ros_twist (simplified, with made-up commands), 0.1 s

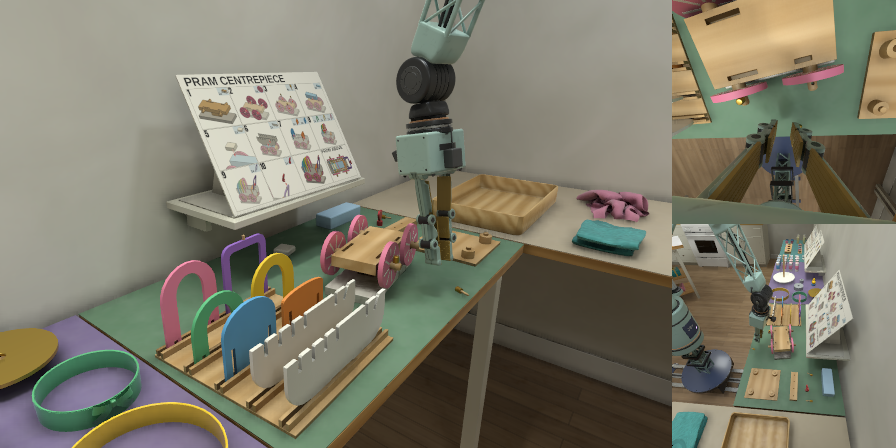R 648 -76 97, -20 7 -98, -20 -98 -3, 28. Base. Camera 302 731 462, 57 -75 -34, -80 -61 0

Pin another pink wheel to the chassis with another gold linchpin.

twist: {linear: {x: -0.072, y: -0.096, z: -0.051}, angular: {x: 0.06, y: 0.38, z: -0.54}}
gripper: {position: 0.028}
cmd_vel: {linear: {x: 0.000, y: 0.000}, angular: {z: 0.00}}
